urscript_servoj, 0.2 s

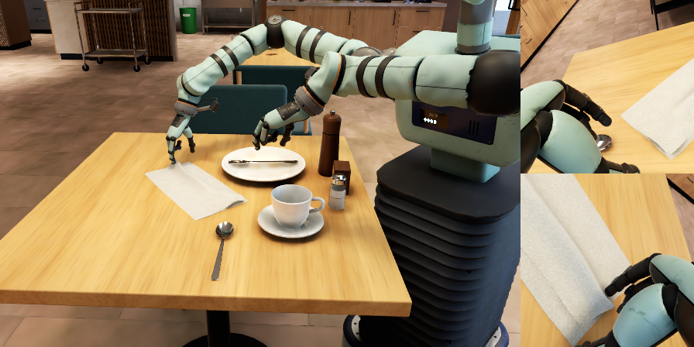R joints 33 107 -47 84 136 -43 -15, 473 -586 33, -16 -2 -99, 98 12 -17, 39, tips 13 4 105, 13 74 105, 5 37 62. L joints 119 18 -81 92 81 -69 121, 469 -233 168, -12 -39 -91, -95 31 0, 30, tips 12 -10 104, 13 -69 105, 6 -37 62. Torso joints 130. Camera 1046 359 492, -61 -66 -43, -74 68 0
servoj([0.5795, 1.8679, -0.8194, 1.4697, 2.3731, -0.7433, -0.2694]) # right
rq_move(132) # right
set_thumb([0.013, 0.004, 0.105]) # right
set_index([0.013, 0.074, 0.105]) # right
set_middle([0.005, 0.037, 0.062]) # right
servoj([2.0816, 0.3156, -1.4141, 1.5973, 1.4223, -1.1969, 2.1050]) # left
rq_move(159) # left
set_thumb([0.012, -0.010, 0.104]) # left
set_index([0.013, -0.069, 0.105]) # left
set_middle([0.006, -0.037, 0.062]) # left
set_torso([0.130])

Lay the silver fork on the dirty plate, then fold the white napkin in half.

servoj([0.5350, 1.9534, -0.8282, 1.5128, 2.5185, -0.6670, -0.4006]) # right
set_thumb([0.013, 0.003, 0.104]) # right
set_index([0.013, 0.075, 0.105]) # right
servoj([2.0811, 0.3150, -1.4144, 1.5963, 1.4223, -1.1966, 2.1044]) # left
set_thumb([0.013, -0.010, 0.104]) # left
set_middle([0.006, -0.036, 0.061]) # left
